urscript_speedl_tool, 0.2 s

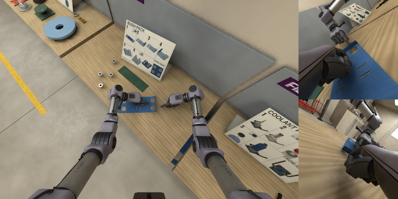R 152 821 270, -29 96 -1, -96 -29 -3, 0, tips 33 78 95, 26 110 121, 5 40 64, -11 37 58, -27 36 54. L -66 832 290, 34 94 1, -94 34 -3, 0, tips 33 -78 95, 26 -110 121, 5 -40 64, -11 -37 58, -27 -36 54. Base. Head 0 69. Camera 831, 0 93 36, 100 0 0

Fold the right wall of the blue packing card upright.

speedl(in_tool([0.019, 0.013, 0.065, -0.17, 0.00, 0.00]), a=5) # right
rq_move(255) # right
set_thumb([0.000, 0.000, 0.000]) # right
set_index([0.000, 0.000, 0.000]) # right
set_middle([0.000, 0.000, 0.000]) # right
set_ring([0.000, 0.000, 0.000]) # right
set_little([0.000, 0.000, 0.000]) # right
speedl(in_tool([0.000, 0.000, 0.000, 0.00, 0.00, 0.00]), a=5) # left
rq_move(255) # left
set_thumb([0.000, 0.000, 0.000]) # left
set_index([0.000, 0.000, 0.000]) # left
set_middle([0.000, 0.000, 0.000]) # left
set_ring([0.000, 0.000, 0.000]) # left
set_little([0.000, 0.000, 0.000]) # left
set_base([0.000, 0.000, 0.00])
set_head([0.00, 0.00])
